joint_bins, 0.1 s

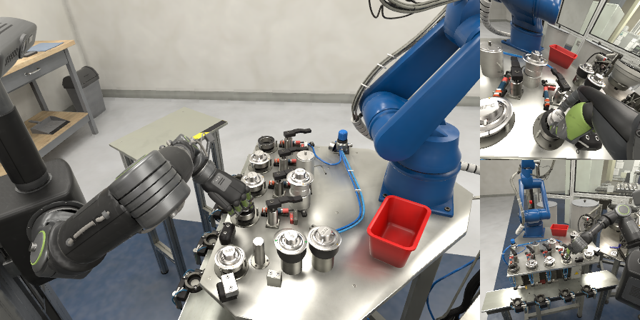R joints 138 35 50 123 -98 -84 153, 468 -100 223, 31 13 -94, 38 -93 0, 14, tips 15 30 113, 18 70 113, 6 50 66, -12 46 60, -25 44 55. Torso joints 717. Camera 170 -698 808, 37 74 -56, 86 -50 -9

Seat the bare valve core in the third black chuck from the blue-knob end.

128 128 128 128 128 128 128 0 128 128 128 128 128 128 128 128 128 128 128 127 128 128 127 128
